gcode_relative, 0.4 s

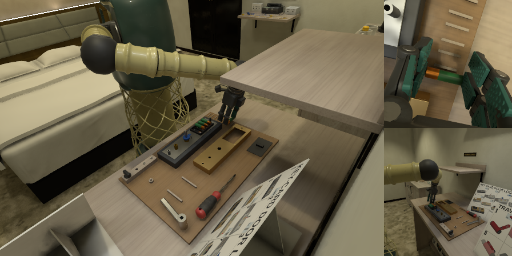R 613 179 49, -24 -10 -97, -38 93 0, 50. Base. Camera 1304 -265 620, -74 29 -61, 42 90 -9

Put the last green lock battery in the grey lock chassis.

G91 G1 X0.3 Y0.0 Z13.7 A0.0 B0.0 C-0.5 S41.7
